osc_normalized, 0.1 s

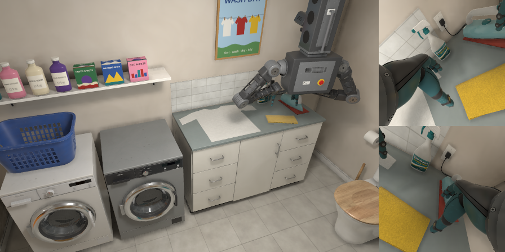R 281 -117 1046, 2 -1 -100, 100 -8 2, 91, tips 15 -5 125, 21 99 126, 4 102 125, -12 101 122. L 296 101 1044, 1 0 -100, -100 8 -1, 91, tips 15 5 125, 21 -99 126, 4 -103 125, -12 -101 122. Base. Camera -1652 989 2166, 82 -7 -56, -9 -100 -1

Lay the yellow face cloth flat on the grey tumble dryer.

[-0.104, -0.001, -0.070, -0.002, -0.004, -0.032, -0.56, 0.000, 0.064, 0.009, 0.000, -0.041, 0.007, 0.000, -0.017, 0.007, 0.000, -0.011, 0.000, -0.073, -0.015, -0.068, -0.001, -0.011, -0.031, -0.58, 0.000, -0.064, 0.009, 0.000, 0.035, 0.007, 0.000, 0.019, 0.007, 0.000, 0.012, 0.000, 0.000, 0.000, 0.000]
